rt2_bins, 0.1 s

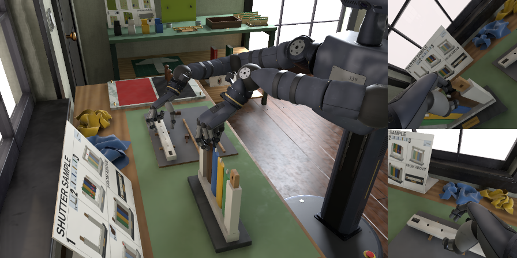R 598 -388 73, 13 47 -87, 96 -27 0, 49, tips 15 15 124, 23 79 125, 6 79 125, -10 40 66, -22 39 59. L 607 -53 190, 6 10 -99, -96 27 -3, 5, tips 16 -37 124, 23 -57 125, 7 -56 125, -10 -43 56, -22 -42 51. Base. Camera 1043 583 718, -44 -73 -52, -86 52 0

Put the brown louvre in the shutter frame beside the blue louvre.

0 128 128 128 128 128 128 124 128 128 128 128 128 128 128 128 128 128 128 128 128 128 128 128 128 126 128 128 128 255 128 128 128 128 128 128 128 128 128 128 128 128 128 128 128 128 128 128
